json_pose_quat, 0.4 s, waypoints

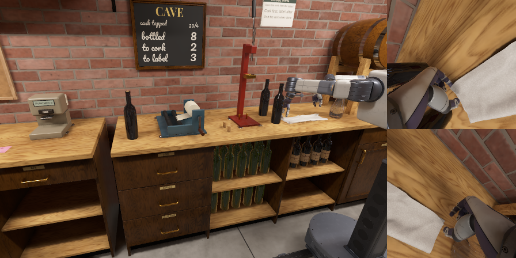R 631 -127 997, -26 -8 -96, 97 1 -26, 18, tips 15 24 125, 15 70 126, 7 44 74, -10 41 66, -21 39 59. L 617 186 933, -51 24 -83, -86 -17 48, 19, tips 15 -23 124, 15 -70 125, 6 -44 74, -10 -41 64, -21 -39 60. Base. Camera -735 1271 1480, 89 -23 -39, -24 -97 1
{"right": {"position": [0.631, -0.127, 0.997], "rotation": [0.065, -0.694, -0.707, 0.118], "gripper": 0.018, "thumb": [0.015, 0.024, 0.125], "index": [0.015, 0.070, 0.126], "middle": [0.007, 0.044, 0.074], "ring": [-0.010, 0.041, 0.066], "little": [-0.021, 0.039, 0.059]}, "left": {"position": [0.617, 0.186, 0.933], "rotation": [0.084, 0.711, -0.639, -0.282], "gripper": 0.019, "thumb": [0.015, -0.023, 0.124], "index": [0.015, -0.070, 0.125], "middle": [0.006, -0.044, 0.074], "ring": [-0.010, -0.041, 0.064], "little": [-0.021, -0.039, 0.060]}, "base": [0.000, 0.000, 0.000]}

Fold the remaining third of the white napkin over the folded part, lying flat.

{"right": {"gripper": 0.019, "thumb": [0.015, 0.023, 0.125], "ring": [-0.010, 0.041, 0.065], "little": [-0.022, 0.039, 0.059]}, "left": {"position": [0.619, 0.185, 0.938], "rotation": [0.080, 0.712, -0.639, -0.278], "gripper": 0.018, "middle": [0.006, -0.044, 0.075], "ring": [-0.010, -0.041, 0.066], "little": [-0.021, -0.039, 0.059]}}
